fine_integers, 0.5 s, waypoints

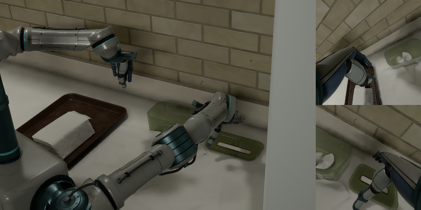R 759 -66 51, -4 24 -97, 98 21 1, 93, tips 15 -29 112, 21 124 105, 4 126 109, -13 126 106, -30 119 84. L 590 185 241, 0 1 -100, -88 -47 0, 22, tips 15 -29 121, 21 -66 123, 4 -66 122, -13 -67 119, -28 -68 108. Camera -380 -960 1079, 59 61 -53, 69 -72 -6
75915,-6638,5116,-18503,-22920,-2385,9310,1504,-2911,11228,2115,12445,10484,387,12623,10872,-1252,12575,10581,-3004,11887,8353,58967,18537,24058,-26904,16134,41,2241,1517,-2867,12148,2120,-6605,12285,423,-6610,12245,-1255,-6659,11942,-2800,-6798,10787

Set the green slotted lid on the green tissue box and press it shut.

76336,-6536,1121,-18519,-22937,-2411,9310,1500,-1980,11785,2109,11648,11025,391,11988,11298,-1253,12137,10923,-2903,11584,8656,58998,18523,24040,-26907,16140,44,2249,1527,-2865,12149,2123,-6609,12285,425,-6615,12243,-1251,-6650,11897,-2799,-6803,10786
